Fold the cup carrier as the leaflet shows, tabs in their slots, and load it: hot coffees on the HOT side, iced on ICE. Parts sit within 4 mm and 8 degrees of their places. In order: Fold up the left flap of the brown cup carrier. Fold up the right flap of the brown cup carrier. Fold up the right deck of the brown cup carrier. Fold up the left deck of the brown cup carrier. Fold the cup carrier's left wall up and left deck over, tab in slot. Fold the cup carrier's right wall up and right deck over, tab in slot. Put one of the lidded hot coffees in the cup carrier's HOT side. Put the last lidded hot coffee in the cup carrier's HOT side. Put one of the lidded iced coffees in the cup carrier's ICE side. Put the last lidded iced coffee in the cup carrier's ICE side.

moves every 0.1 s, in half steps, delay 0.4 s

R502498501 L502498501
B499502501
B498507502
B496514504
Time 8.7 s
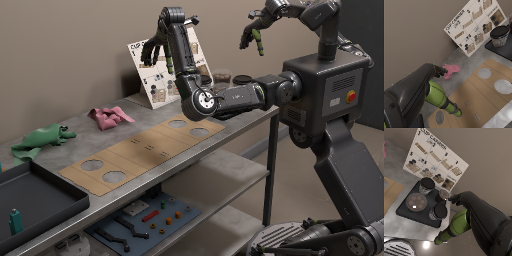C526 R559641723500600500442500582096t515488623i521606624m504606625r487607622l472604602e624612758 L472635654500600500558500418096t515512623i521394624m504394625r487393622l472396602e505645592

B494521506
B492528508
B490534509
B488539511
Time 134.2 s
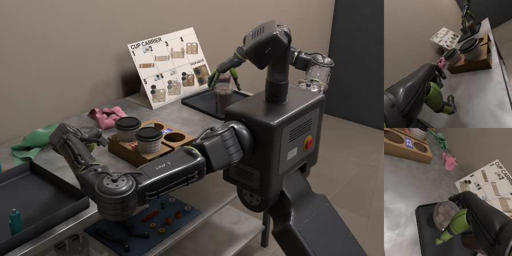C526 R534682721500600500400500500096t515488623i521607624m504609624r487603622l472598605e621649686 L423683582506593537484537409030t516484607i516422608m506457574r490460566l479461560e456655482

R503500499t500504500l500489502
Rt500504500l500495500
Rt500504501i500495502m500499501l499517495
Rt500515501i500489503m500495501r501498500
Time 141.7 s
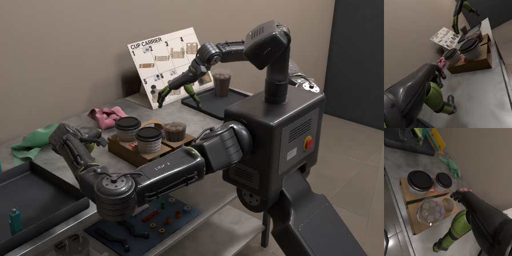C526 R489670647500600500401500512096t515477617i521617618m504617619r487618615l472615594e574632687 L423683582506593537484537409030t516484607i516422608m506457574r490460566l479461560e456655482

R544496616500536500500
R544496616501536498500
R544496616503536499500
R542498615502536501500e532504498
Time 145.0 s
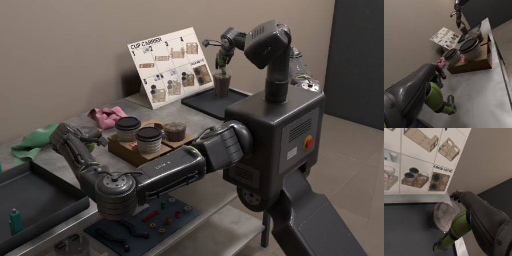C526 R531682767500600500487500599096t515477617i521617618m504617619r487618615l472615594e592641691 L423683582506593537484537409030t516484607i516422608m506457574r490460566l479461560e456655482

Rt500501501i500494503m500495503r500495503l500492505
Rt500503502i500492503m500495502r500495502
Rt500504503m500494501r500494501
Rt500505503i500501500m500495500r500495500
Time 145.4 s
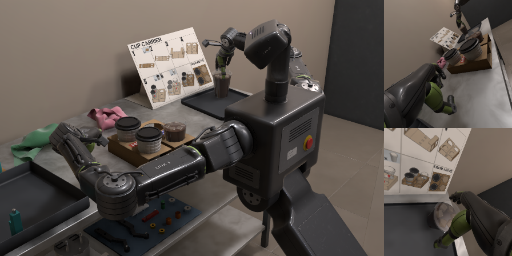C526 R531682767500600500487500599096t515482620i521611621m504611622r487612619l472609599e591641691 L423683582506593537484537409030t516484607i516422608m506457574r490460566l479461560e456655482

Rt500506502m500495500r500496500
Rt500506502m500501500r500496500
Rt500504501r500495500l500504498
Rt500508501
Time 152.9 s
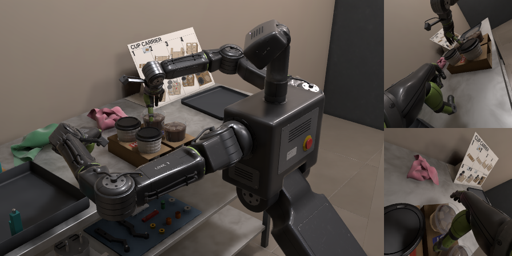C526 R460681656500600500487500599096t515477617i521617618m504617619r487618615l472614595e534630662 L423683582506593537484537409030t516484607i516422608m506457574r490460566l479461560e456655482

R579474527500452500500
R583476528500450500500e605496566
R582478527498448499500e608500556
R583476525498448499500
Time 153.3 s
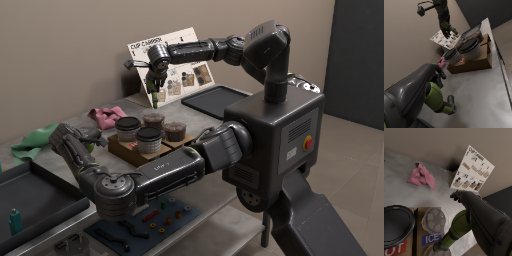C526 R464667657500600500476500597096t515477617i521617618m504617619r487618615l472614595e541623666 L423683582506593537484537409030t516484607i516422608m506457574r490460566l479461560e456655482

R582476527500450500500
R581478528500450500500
R574480527498452499500
R565482524498458499500
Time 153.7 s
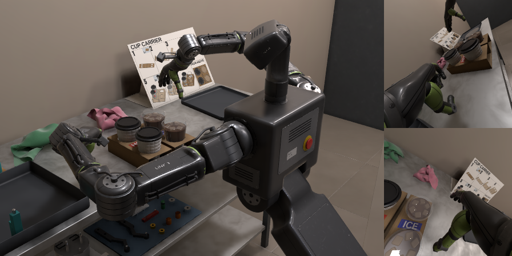C526 R482662663500600500442500581096t515477617i521617618m504617619r487618615l472614595e564622680 L423683582506593537484537409030t516484607i516422608m506457574r490460566l479461560e456655482

R546488517500472500500
R521494508500488500500
hold
hold
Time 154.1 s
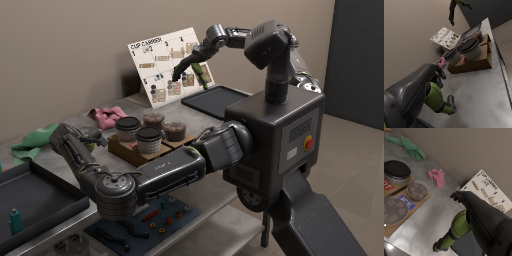C526 R497658668499600501418499557096t515477617i521617618m504617619r487618615l472614595e588627688 L423683582506593537484537409030t516484607i516422608m506457574r490460566l479461560e456655482

hold
hold
R504498500
R506500501
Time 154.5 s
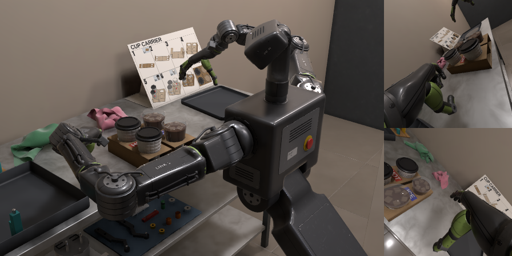C526 R504656671499600500409499542096t515477617i521617618m504617619r487618615l472614595e595630689 L423683582506593537484537409030t516484607i516422608m506457574r490460566l479461560e456655482

hold
hold
hold
hold
hold
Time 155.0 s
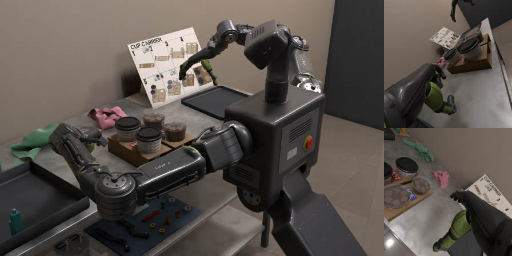C526 R505656671500600500409500542096t515477617i521617618m504617619r487618615l472614595e595630689 L423683582506593537484537409030t516484607i516422608m506457574r490460566l479461560e456655482

hold
hold
hold
hold
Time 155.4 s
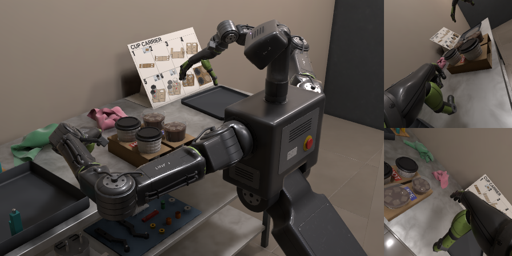C526 R505656671500600500409500542096t515477617i521617618m504617619r487618615l472614595e595630689 L423683582506593537484537409030t516484607i516422608m506457574r490460566l479461560e456655482

hold
hold
hold
hold
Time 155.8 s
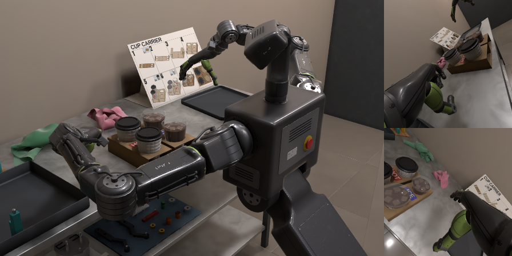C526 R505656671500600500409500542096t515477617i521617618m504617619r487618615l472614595e595630689 L423683582506593537484537409030t516484607i516422608m506457574r490460566l479461560e456655482

done
